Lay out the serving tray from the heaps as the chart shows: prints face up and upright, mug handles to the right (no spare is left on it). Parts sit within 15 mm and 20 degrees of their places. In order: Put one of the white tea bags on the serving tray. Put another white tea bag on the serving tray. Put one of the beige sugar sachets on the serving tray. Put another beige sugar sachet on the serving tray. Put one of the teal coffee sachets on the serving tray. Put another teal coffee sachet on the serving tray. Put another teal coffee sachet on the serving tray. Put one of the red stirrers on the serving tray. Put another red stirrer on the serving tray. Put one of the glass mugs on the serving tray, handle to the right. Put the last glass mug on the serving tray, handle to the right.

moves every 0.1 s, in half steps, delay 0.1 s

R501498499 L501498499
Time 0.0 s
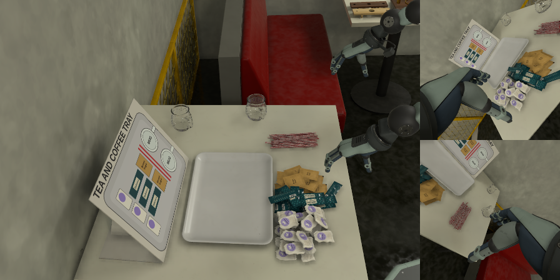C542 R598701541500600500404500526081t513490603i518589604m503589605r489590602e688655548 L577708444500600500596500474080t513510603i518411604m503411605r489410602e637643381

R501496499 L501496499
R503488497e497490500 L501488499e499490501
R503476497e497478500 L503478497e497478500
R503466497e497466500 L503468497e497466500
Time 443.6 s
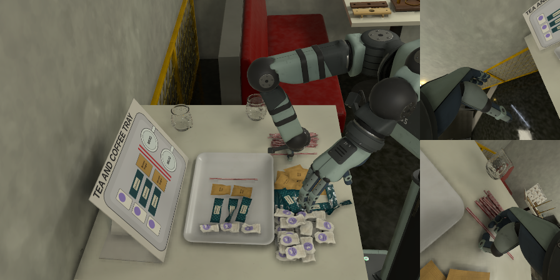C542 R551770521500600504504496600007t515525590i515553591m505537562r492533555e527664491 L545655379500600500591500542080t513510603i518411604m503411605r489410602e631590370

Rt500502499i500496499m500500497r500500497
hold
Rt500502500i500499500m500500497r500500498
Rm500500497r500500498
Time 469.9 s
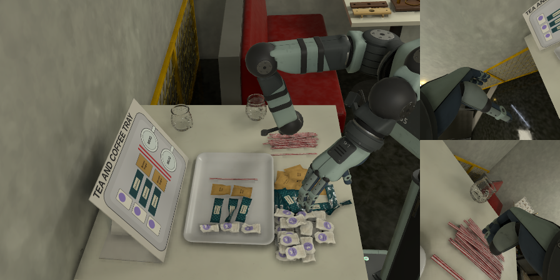C542 R546756538500598521499479598000t518537568i514541605m505536563r491534555e526655494 L544655380500600500591500542080t513510603i518411604m503411605r489410602e631590370

Rt496459533i499542499
Rt496456520
Rt498471506
Rt499486499i500513497
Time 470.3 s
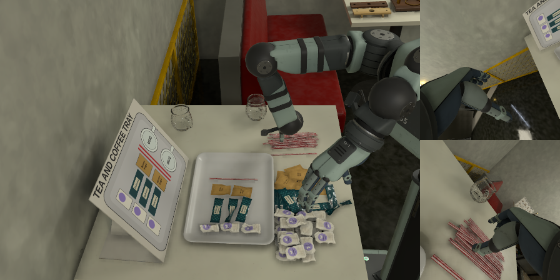C542 R546756538500598521499479598046t513499605i513579607m505536563r491534555e526655494 L544655380500600500591500542080t513510603i518411604m503411605r489410602e631590370

Rt500494498
Rt500496499
hold
R499498499499498501500t500504501i500496501
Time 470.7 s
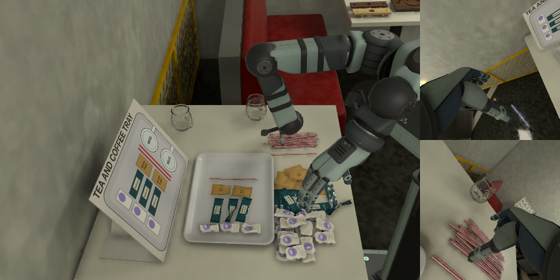C542 R546756538500598521499479598059t513490603i513587605m505536563r491534555e526655494 L544655380500600500591500542080t513510603i518411604m503411605r489410602e631590370

R489498497494494500500t500508501i500492498
R479500495489490500500t500510498i500489494
R475500497486490500500t500511492i500491490
R472500496484490498500t500511488i500492487
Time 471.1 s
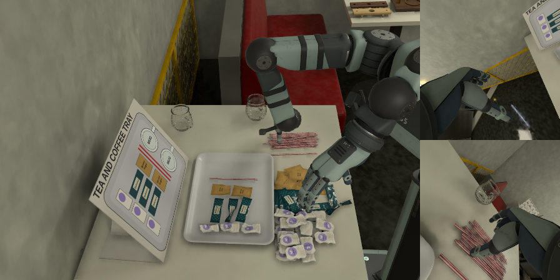C542 R542756537499599515494485599045t513499604i513576602m505536563r491534555e526653496 L544655379500600500591500542080t513510603i518411604m503411605r489410602e631590370

R470500495486488497500t500510488i500492491
R472502494487488498500t500510492i500490495
R476506495486490500500t501510496i501490499
R480512497489492500500t501510499i501489500
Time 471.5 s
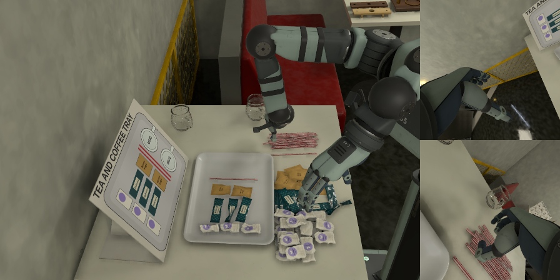C542 R535757536500600505485495599027t513512591i513565591m505536563r491534555e527647503 L544655380500600500591500542080t513510603i518411604m503411605r489410602e631590370

R487520498494494500500t501510500
R497526500497498500500t501508500i501495500
R500526497i500496500
R501520499t500501500i500499500
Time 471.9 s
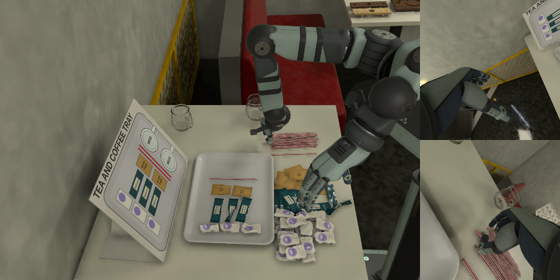C542 R533762535500600500482500598011t515522591i514556592m505536563r491534555e527648506 L544655380500600500591500542080t513510603i518411604m503411605r489410602e631590370

R503510500t499496499i501495498m500500498r500500499
R503504500t499497500i500499500m500501500r501500500
R503508500t500501500
R503512500t500501500i500500501m500500501
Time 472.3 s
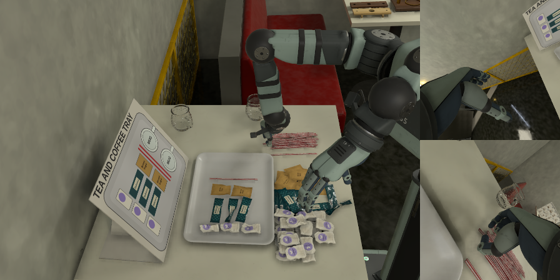C542 R533765535500600500482500598011t514521590i515553591m505536562r492534555e527652506 L544655380500600500591500542080t513510603i518411604m503411605r489410602e631590370

R501514499i500501500r500500501
R501514499t500502500i500500499
R503514500t500502499i500498499r499500500
R503510500t501504499i501495499m500500497r500500498
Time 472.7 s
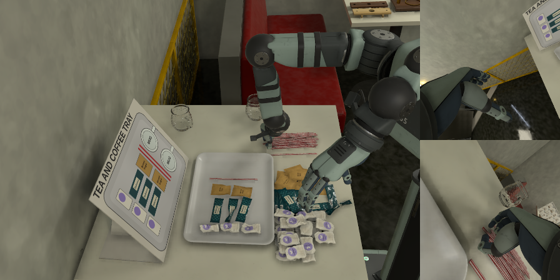C542 R533768535500600500482500598010t514523590i515554591m505536562r492534556e527655505 L544655380500600500591500542080t513510603i518411604m503411605r489410602e631590370

Rt500501500i500500501m500501500r499500500
Rm500500501r500500501
Rt500500501m500500502r500500501
hold
